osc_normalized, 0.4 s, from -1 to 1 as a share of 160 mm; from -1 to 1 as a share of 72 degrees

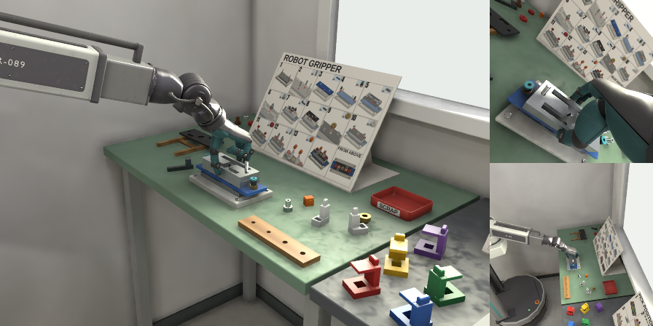R 619 -284 59, -2 0 -100, 95 -30 -2, 52, tips 14 13 123, 24 80 123, 6 80 123, -8 28 64, -17 31 56. Base. Camera -284 -965 529, 76 53 -38, 58 -82 0

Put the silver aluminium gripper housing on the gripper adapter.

[-0.001, 0.004, -0.014, 0.000, 0.000, 0.000, -0.16, -0.022, -0.226, 0.068, 0.010, 0.126, 0.014, 0.005, 0.120, 0.028, 0.001, 0.000, 0.012, 0.000, 0.000, 0.000, 0.000, 0.000, 0.000]
